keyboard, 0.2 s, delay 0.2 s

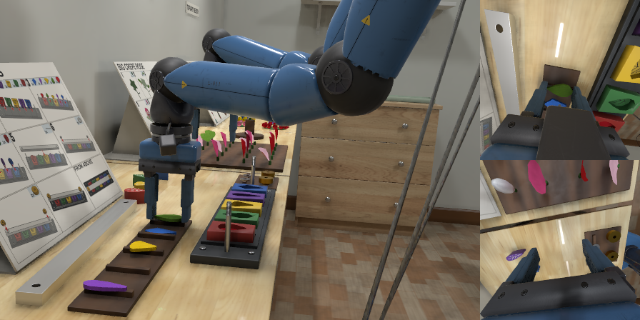R -55 196 1332, 0 100 0, 99 0 -12, 84. L -108 267 884, 0 100 0, 99 0 -12, 49. Camera 1016, 1 19 98, 100 -5 0

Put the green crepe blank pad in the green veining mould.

L> d15 r15 s2 x2
